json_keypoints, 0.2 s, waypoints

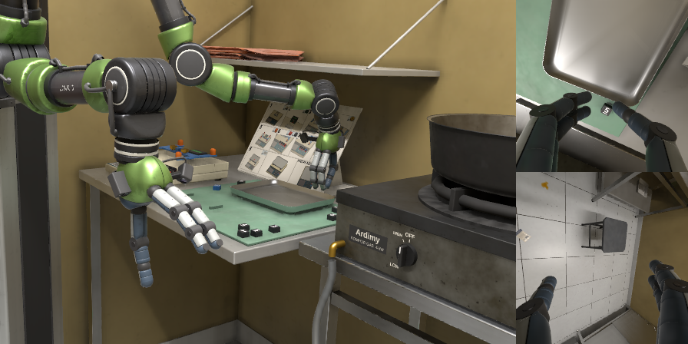R 336 -398 148, 48 -34 -81, 66 -47 58, 126, tips 0 -75 146, 12 74 147, -12 74 147. L 556 382 82, -6 -9 -99, 46 88 -11, 29, tips 0 24 145, 12 -23 146, -12 -23 146. Base. Camera 498 -1076 423, -8 97 -21, 99 9 5
{"right": {"points": [278.6, -357.7, 245.0, 287.6, -363.9, 104.9, 384.4, -432.3, 190.3], "thumb": [0.0, -74.9, 145.6], "index": [11.5, 73.7, 146.7], "middle": [-11.5, 73.7, 146.7]}, "left": {"points": [563.2, 392.7, 201.6, 567.0, 403.8, 79.6, 544.4, 360.4, 84.9], "thumb": [0.0, 23.5, 145.2], "index": [11.5, -22.8, 146.3], "middle": [-11.5, -22.7, 146.2]}, "base": [0.0, 0.0, 0.000]}

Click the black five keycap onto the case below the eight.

{"right": {"points": [278.8, -357.6, 244.9, 287.9, -363.8, 104.8, 384.6, -432.1, 190.3], "thumb": [0.0, -74.8, 145.6], "index": [11.5, 73.6, 146.8], "middle": [-11.5, 73.6, 146.8]}, "left": {"points": [598.3, 379.9, 186.8, 608.6, 389.1, 65.1, 572.7, 355.8, 69.5], "thumb": [0.0, 24.2, 145.2], "index": [11.5, -22.9, 146.2], "middle": [-11.5, -22.8, 146.2]}, "base": [0.0, -0.1, 0.000]}
